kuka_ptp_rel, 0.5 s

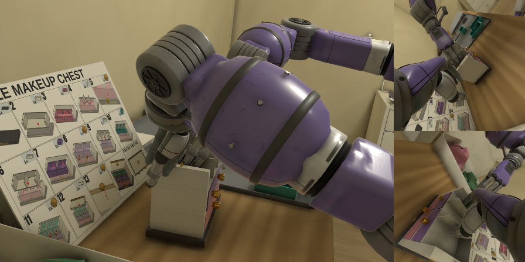R joints 130 8 -99 89 82 -41 -15, 528 178 133, 42 3 -91, -9 100 0, 50, tips 14 14 124, 20 79 125, 4 79 125, -12 79 121. L joints 88 64 -33 85 105 -87 -81, 540 341 168, 34 -1 -94, 0 100 0, 30, tips 15 -24 125, 21 -69 125, 4 -69 125, -13 -70 122. Torso joints 332. Base. Camera 348 860 426, 24 -92 -32, -95 -28 9

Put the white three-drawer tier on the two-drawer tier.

R: PTP_REL {A1 0.77, A2 0.17, A3 0.90, A4 0.31, A5 0.72, A6 -0.85, A7 0.12}
R: GRIP(35.4)
L: PTP_REL {A1 -0.13, A2 0.19, A3 0.08, A4 0.35, A5 0.10, A6 0.11, A7 0.14}
L: GRIP(30.5)
